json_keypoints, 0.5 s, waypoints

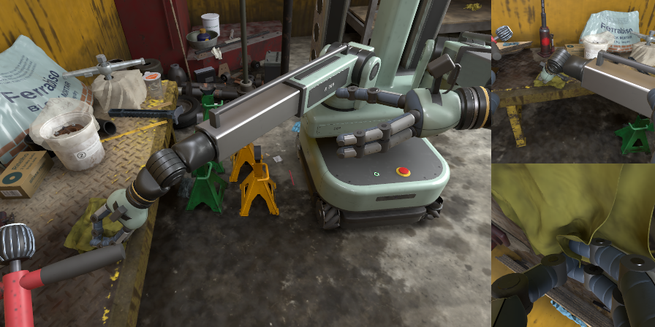R 528 -865 473, 16 -74 -66, 54 62 -57, 0, tips 0 -3 146, 12 5 148, -12 -1 146. L 540 -370 759, -27 -95 -18, -96 28 0, 126, tips 0 75 145, 12 -74 147, -12 -74 147. Camera 916 -546 1024, -73 3 -68, 8 100 -4
{"right": {"points": [508.3, -776.5, 552.4, 522.2, -871.0, 479.0, 533.0, -858.6, 467.7], "thumb": [0.0, -3.1, 145.6], "index": [11.5, 4.7, 147.6], "middle": [-11.5, -1.0, 145.7]}, "left": {"points": [573.2, -256.2, 780.6, 470.2, -349.4, 759.4, 610.6, -390.0, 759.4], "thumb": [0.0, 75.1, 145.5], "index": [11.5, -74.1, 146.5], "middle": [-11.5, -74.1, 146.5]}}

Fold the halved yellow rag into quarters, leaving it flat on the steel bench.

{"right": {"points": [510.3, -761.3, 564.7, 531.0, -858.4, 496.5, 541.4, -845.5, 484.4], "thumb": [0.0, 10.8, 138.3], "index": [11.5, -8.0, 141.7], "middle": [-11.5, -9.0, 141.6]}, "left": {"points": [573.3, -256.4, 780.4, 470.3, -349.6, 759.2, 610.7, -390.1, 759.2]}}
